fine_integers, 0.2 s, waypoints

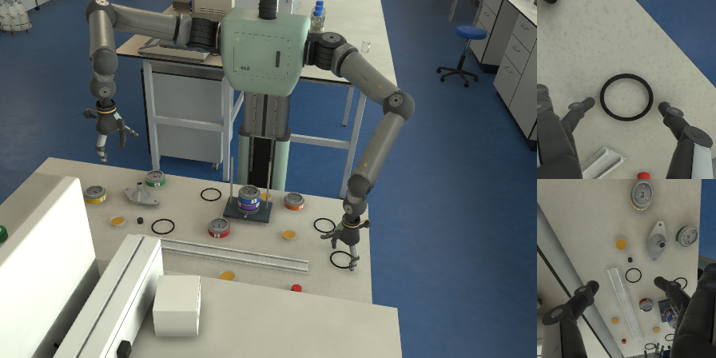R 481 -426 310, -2 0 -100, -98 18 2, 80, tips 0 -50 145, 23 103 129, 0 48 146, -23 103 129. L 493 390 24, -2 0 -100, 81 59 -2, 93, tips 0 57 145, 23 -102 129, 0 -54 147, -23 -100 131. Base. Camera 1697 246 1162, -81 -10 -58, -16 98 7
48145,-42558,31011,20033,-23978,-259,8025,0,-5003,14496,2303,10260,12923,0,4792,14650,-2303,10279,12901,49302,39020,2428,-14210,-27820,221,9273,0,5659,14512,2303,-10242,12925,0,-5384,14664,-2303,-10021,13136,0,0,0

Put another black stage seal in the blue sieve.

48157,-42577,30998,20038,-23982,-277,8013,0,-5003,14507,2303,10175,12988,0,4757,14650,-2303,10247,12874,49289,39023,1784,-14211,-27826,199,7652,0,4687,14513,2303,-10286,12959,0,-4466,14664,-2303,-10318,12851,11,-10,0
